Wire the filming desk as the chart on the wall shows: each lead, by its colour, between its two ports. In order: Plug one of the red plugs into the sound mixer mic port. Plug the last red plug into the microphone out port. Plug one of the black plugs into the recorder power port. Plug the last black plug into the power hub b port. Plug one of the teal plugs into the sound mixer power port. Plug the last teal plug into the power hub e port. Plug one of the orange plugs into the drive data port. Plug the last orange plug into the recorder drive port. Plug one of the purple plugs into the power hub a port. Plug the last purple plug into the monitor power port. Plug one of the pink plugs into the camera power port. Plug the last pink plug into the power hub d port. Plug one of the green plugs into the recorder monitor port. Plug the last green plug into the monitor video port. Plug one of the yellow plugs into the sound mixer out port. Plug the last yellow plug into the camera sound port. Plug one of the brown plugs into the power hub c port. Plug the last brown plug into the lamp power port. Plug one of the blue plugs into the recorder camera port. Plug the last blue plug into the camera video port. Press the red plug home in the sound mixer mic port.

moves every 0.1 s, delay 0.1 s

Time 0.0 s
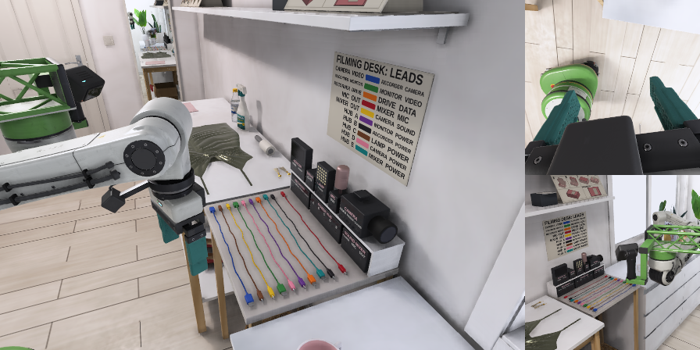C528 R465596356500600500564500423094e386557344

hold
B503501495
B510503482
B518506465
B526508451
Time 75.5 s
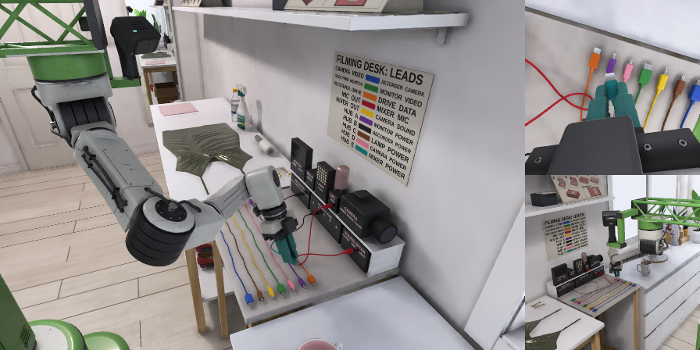C528 R519655413532591472433500425015e455585359

hold
R501499501500498500500
R502499502500496500500
R504498503500492500500
R505498505500489500500
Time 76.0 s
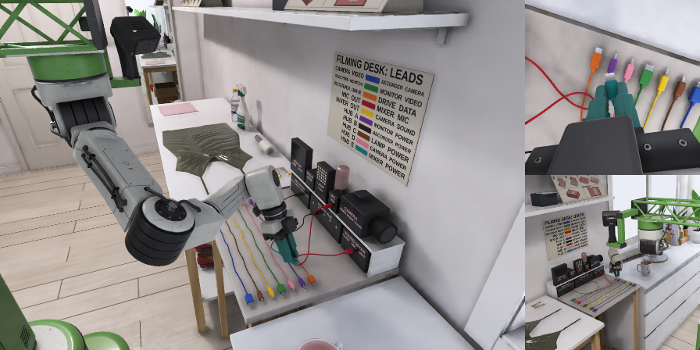C528 R520654414533591473437500423015e455584359

R506497506500487500500
R508497507500486500500e502489498
R510498508500486500500
R510499508500486500500
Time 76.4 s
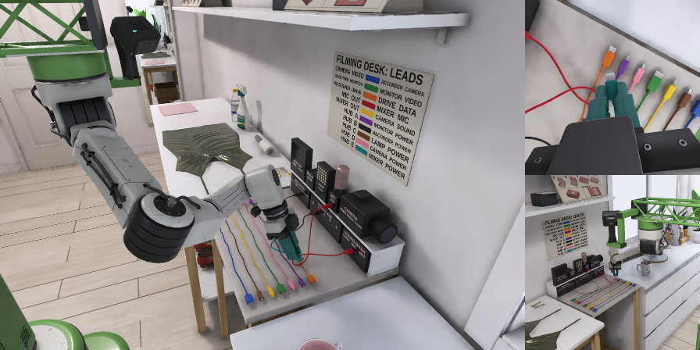C528 R523653416537591480453500412015e456580358

R510499508500485500500
R512498508500485500500
R512499509501486500500e505491502
R512500510501486500500
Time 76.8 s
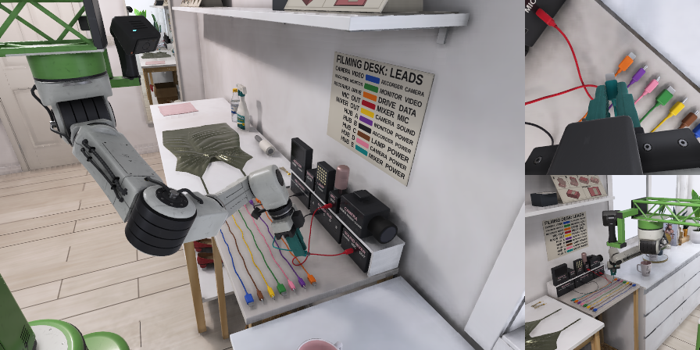C528 R528653420541591488473500404015e458577359

R512499509500485500500
R513498509500485500500
R513499510500485500500
R514501511500484500500
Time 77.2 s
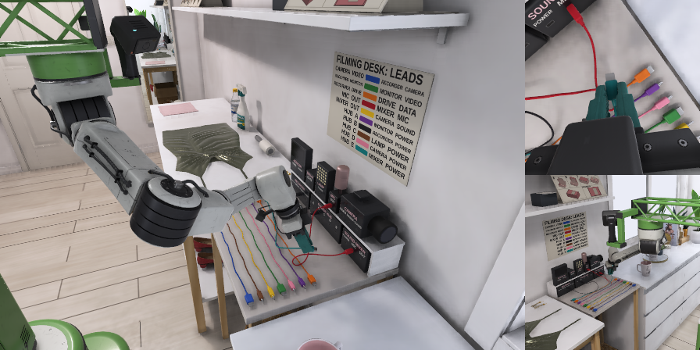C528 R534653424542591498495500400015e460574360

R516502512500484500500e509491507
R518502511501484499500
R519503512501485500500
R521505513500487500500
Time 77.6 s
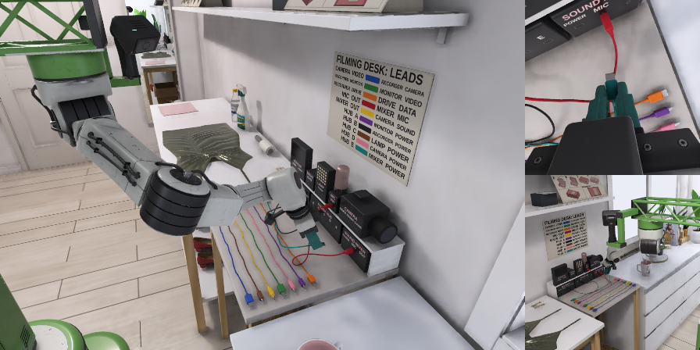C528 R541654429541591508519500402015e465571364

R522507514500489500500e516497518
R522510514500491500500
R522512512500494499500
R521514511500497499500
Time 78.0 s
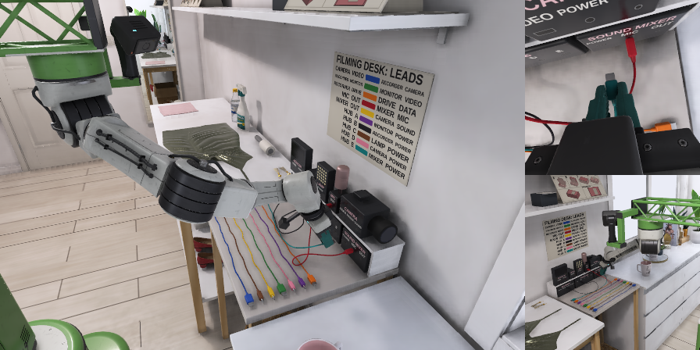C528 R551658435539591514534500406015e471572372

R515510507500499500500
R509505504
R504501501e503498504
hold
